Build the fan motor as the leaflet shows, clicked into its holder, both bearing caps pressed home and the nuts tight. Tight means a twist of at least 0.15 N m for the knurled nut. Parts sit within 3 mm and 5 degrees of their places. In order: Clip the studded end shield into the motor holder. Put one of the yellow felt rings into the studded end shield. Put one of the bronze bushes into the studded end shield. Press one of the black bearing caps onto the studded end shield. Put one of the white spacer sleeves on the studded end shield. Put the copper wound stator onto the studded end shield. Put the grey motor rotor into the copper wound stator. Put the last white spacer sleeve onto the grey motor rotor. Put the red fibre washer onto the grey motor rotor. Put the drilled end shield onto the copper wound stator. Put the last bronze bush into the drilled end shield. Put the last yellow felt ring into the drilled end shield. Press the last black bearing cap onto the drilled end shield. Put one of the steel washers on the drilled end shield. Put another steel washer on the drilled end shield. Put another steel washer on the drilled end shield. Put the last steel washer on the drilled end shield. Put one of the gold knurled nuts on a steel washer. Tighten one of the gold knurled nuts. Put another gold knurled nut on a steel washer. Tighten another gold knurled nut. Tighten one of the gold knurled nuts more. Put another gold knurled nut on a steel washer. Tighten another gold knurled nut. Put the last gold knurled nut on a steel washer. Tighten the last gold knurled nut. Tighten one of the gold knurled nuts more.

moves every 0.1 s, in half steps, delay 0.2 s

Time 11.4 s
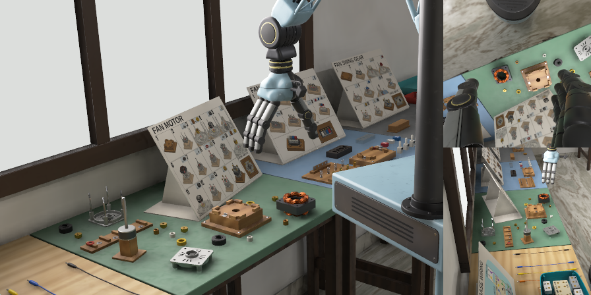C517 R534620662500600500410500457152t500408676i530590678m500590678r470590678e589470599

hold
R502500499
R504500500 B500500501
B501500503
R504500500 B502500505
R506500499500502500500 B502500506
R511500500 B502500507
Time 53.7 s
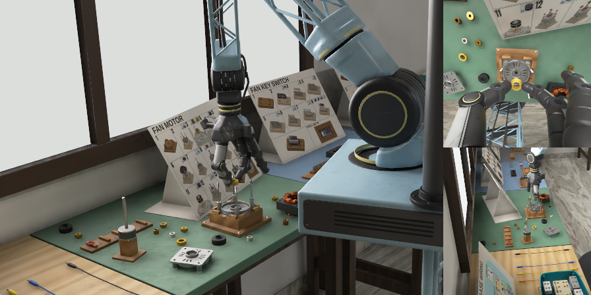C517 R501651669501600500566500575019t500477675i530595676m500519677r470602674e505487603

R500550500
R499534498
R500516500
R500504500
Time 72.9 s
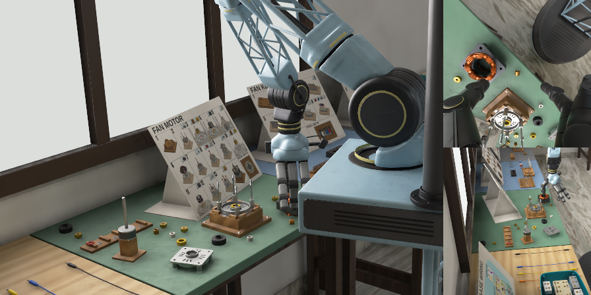C517 R539660663500600500502500400101t500432676i530625657m500557678r470625656e498497609

Rt500509499m500489493
Rt500509499m500489488
Rt500509500m500490485
Rt500509500m500491489
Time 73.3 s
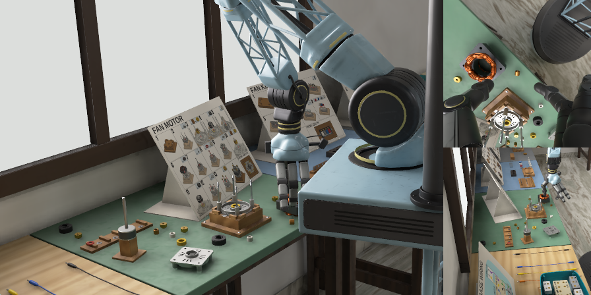C517 R539660663500600500502500400075t500442676i530625657m500541671r470625656e498497609

Rt500510495m500491494
Rt500511490m500490498
Rt500511485m500494499
Rt500510487m500495500
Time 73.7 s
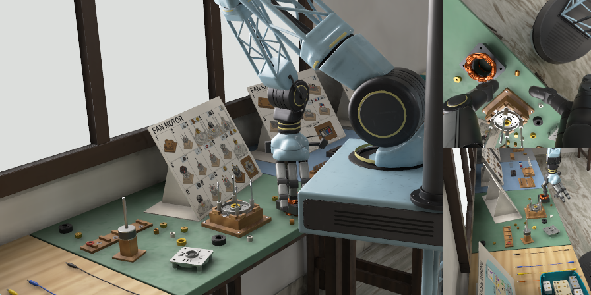C517 R539660663500600500502500400051t500455671i530625657m500529660r470625656e498497609

Rt500510491
Rt500508496
Rt500506499
Rt500505501
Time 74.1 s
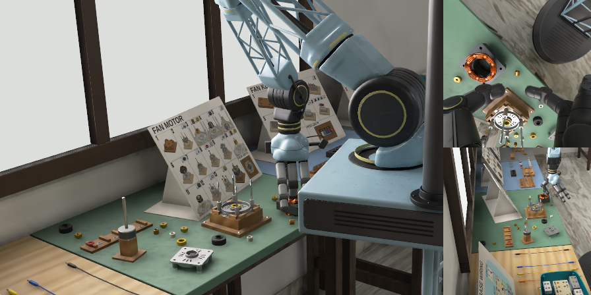C517 R539660663500600500502500400033t500468657i530625657m500525660r470625656e498497609

Rt500504501
hold
R500502500
hold
R500502500
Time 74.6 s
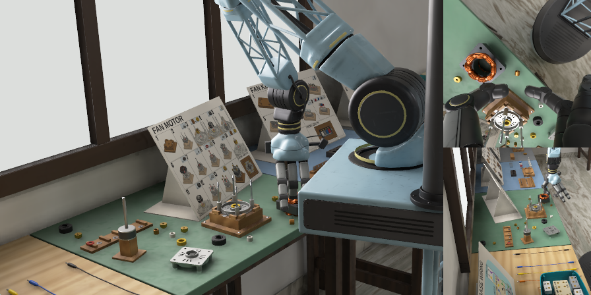C517 R539660663500600500502500400028t500473658i530625657m500524660r470625656e498497610

R500502500
R500502500
R500502500
R500502500
